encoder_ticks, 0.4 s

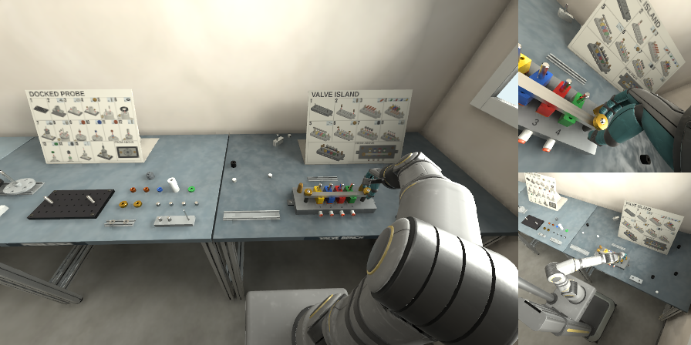R joints 57 -4 18 117 25 35 -39, 412 -211 81, -1 -1 -100, 96 -27 -1, 33, tips 13 16 105, 17 62 105, 3 62 105. Torso joints 425. Base. Camera 21 156 552, 72 -2 -69, -3 -100 0
2694,2001,2256,3377,2331,2448,1603,33,13,16,105,17,62,105,3,62,105,425,0,0,2048

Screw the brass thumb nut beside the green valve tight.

2693,2094,2195,3280,2488,2640,1174,33,14,15,105,17,62,105,3,62,105,425,0,0,2048
